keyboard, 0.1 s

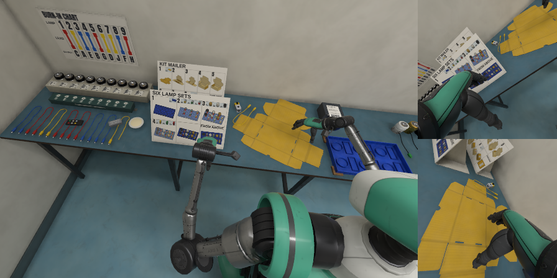R 550 814 621, 0 100 0, -63 0 77, 96, tips 15 -12 123, 21 106 124, 4 106 125, -13 107 122, -28 104 102. L 38 708 412, 0 100 0, -13 0 -99, 96, tips 15 12 123, 21 -106 124, 4 -106 125, -13 -107 122, -28 -104 102. Base. Camera 1746, 4 82 58, 100 -5 0

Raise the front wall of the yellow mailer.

R> f9 w1 q1
